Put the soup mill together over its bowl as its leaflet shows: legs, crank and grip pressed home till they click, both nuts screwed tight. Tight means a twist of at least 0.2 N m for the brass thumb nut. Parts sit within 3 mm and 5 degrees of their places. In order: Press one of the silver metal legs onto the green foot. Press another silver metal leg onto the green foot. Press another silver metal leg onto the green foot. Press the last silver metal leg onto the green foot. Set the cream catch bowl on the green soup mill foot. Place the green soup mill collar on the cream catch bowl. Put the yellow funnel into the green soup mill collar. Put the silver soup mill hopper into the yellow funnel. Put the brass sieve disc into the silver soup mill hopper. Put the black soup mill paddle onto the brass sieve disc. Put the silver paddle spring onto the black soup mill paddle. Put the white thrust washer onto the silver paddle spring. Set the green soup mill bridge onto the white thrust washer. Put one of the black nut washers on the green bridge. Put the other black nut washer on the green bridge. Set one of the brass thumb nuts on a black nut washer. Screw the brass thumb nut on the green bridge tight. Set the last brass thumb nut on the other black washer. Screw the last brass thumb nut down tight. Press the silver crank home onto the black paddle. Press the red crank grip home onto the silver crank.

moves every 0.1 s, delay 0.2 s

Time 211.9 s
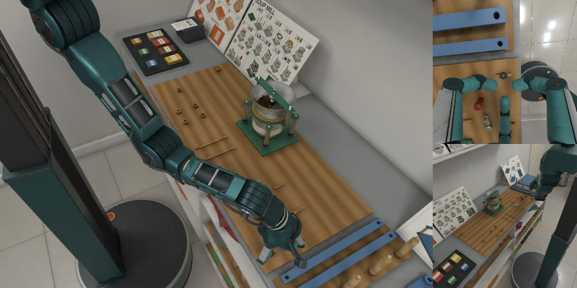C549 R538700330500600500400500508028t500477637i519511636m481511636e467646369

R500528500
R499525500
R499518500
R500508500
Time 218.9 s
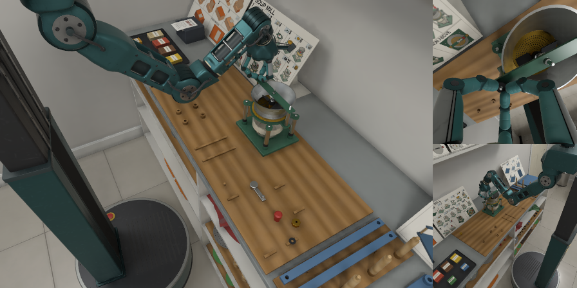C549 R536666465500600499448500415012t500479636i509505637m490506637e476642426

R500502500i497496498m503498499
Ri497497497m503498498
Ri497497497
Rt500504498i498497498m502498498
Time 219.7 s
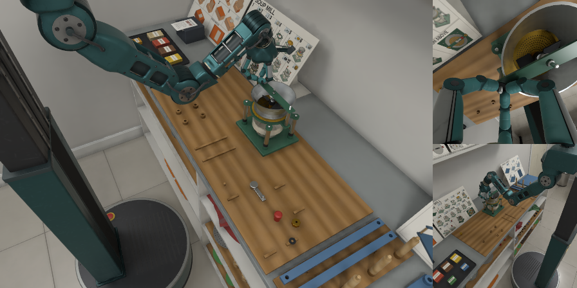C549 R536667465500600499448500415013t500479636i509505637m490506637e475642426

Rt500496500i506503500m494503500
Rt500497500i508505500m492504500
Rt500501500
Rt500503500
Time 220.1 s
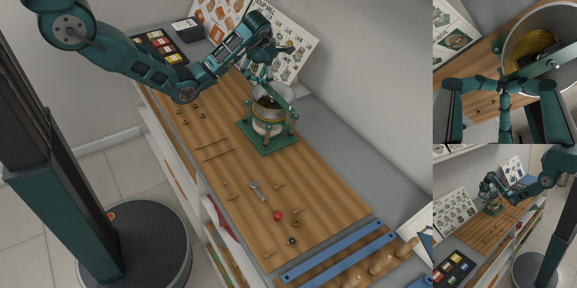C549 R536668465500600499448499415021t500475636i513508637m486508637e475642426

Rt500503500
Rt500502500
Rm500500499
hold
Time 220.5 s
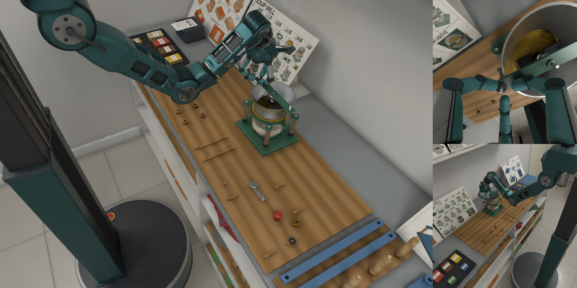C549 R536668465500600499448499415026t500479636i518511637m481511636e475642426

hold
R500491500
R500483499
R501482495500501500500
R502487487500503500500
R504492475500506500500
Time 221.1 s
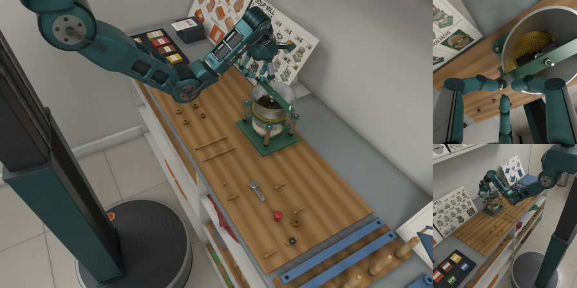C549 R536662464500600499448500415026t500479636i518511637m481511636e477641426

R506498462500509501500
R508503450500512501500
R510506441500514500500
R510509438500515500500
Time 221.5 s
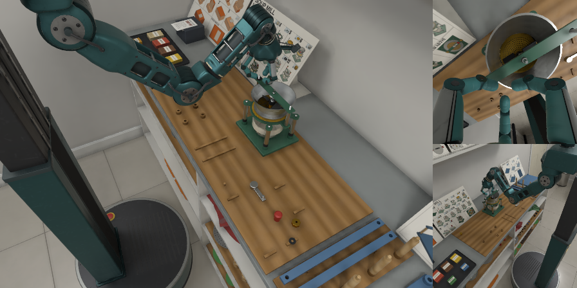C549 R538660453500600500439500420026t500479636i518511637m481511636e478643419

R510512437499515500500
R510516439499514500500
R510519440500514500500
R510522440500515500500
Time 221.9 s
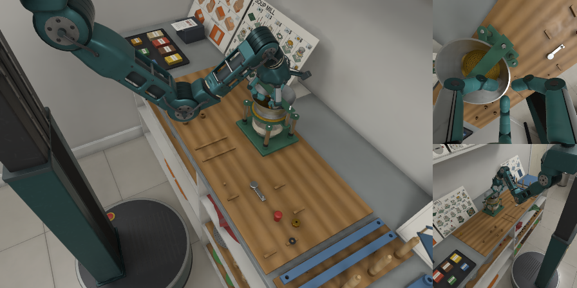C549 R542665426500600500424500435026t500479636i518511637m481511636e476647406

R510524441499515500500
R510525442499514500500
R509526442499513500500
R509527442500514499500
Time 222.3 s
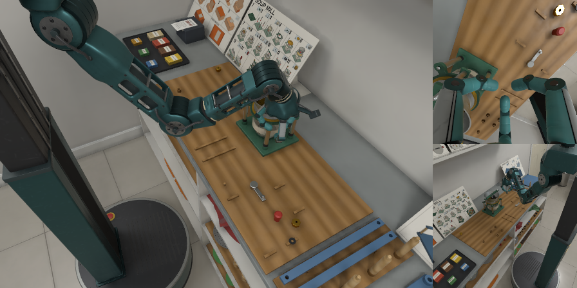C549 R547676398499600500411499455026t500479636i518511637m481511636e473649396

R509527442500514499500
R509526442499514499500
R510525442499514499500
R511526442499514499500
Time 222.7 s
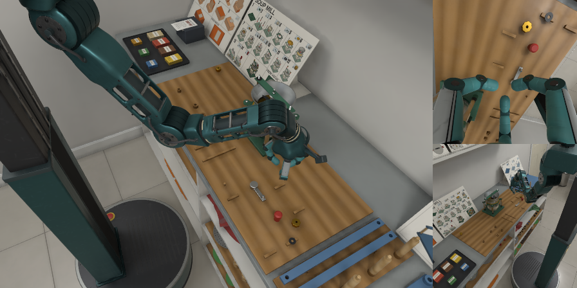C549 R550686376499600501404499472026t500479636i518511637m481511636e472648386

R510525444500513499500
R509522450500512499500
R508518458499510499500
R506513470499507499500
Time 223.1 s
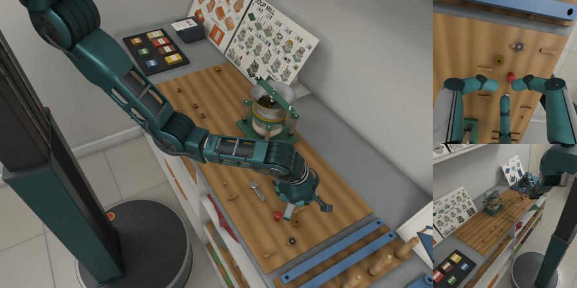C549 R554698349499600501400500494026t500479636i518511637m481511636e476642376

R504509480499505499500
R502504490
hold
hold
